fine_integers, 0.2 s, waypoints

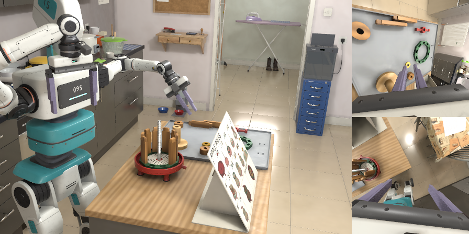R 360 -231 1260, 0 0 -100, -34 -94 0, 128. L 410 508 1030, 64 1 -77, 72 33 61, 22. Base. Camera 1248 -1099 1679, -47 81 -35, 86 51 2
36039,-23060,126003,30931,-5469,7,12800,41015,50760,102972,14546,20638,5377,2221,0,0,0

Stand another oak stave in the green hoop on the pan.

36030,-23051,126000,30929,-5466,21,12800,39238,53060,101743,11650,22121,4776,2221,0,1,1
